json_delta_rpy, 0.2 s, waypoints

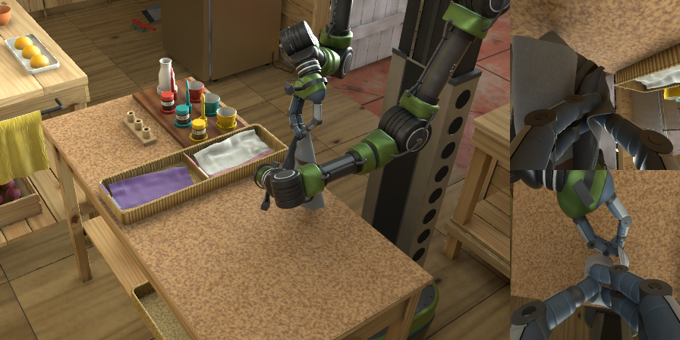R 404 24 306, 26 18 -95, 15 -98 -14, 0, tips 0 -3 142, 12 4 145, -12 3 144. L 448 9 163, -68 -46 -57, 52 -85 6, 0, tips 0 5 146, 12 -2 147, -12 -5 148. Base. Camera 1273 999 1183, -47 -63 -61, -82 57 3

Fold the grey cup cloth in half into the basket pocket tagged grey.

{"right": {"position": {"x": 1.9, "y": 1.6, "z": -1.3}, "rotation": {"roll": 1.4, "pitch": -3.3, "yaw": 7.5}, "thumb": {"thumb_x": 0.0, "thumb_y": 12.5, "thumb_z": -6.8}, "index": {"index_x": 0.0, "index_y": -11.4, "index_z": -5.7}, "middle": {"middle_x": 0.0, "middle_y": -10.5, "middle_z": -5.5}}, "left": {"position": {"x": 12.2, "y": 11.2, "z": 2.0}, "rotation": {"roll": 1.2, "pitch": -1.8, "yaw": 0.5}, "thumb": {"thumb_x": 0.0, "thumb_y": -23.5, "thumb_z": -13.3}, "index": {"index_x": 0.0, "index_y": 17.7, "index_z": -9.2}, "middle": {"middle_x": 0.0, "middle_y": 20.3, "middle_z": -10.5}}, "base": {"forward": -0.1, "left": 0.0, "turn_left": 0.0}}
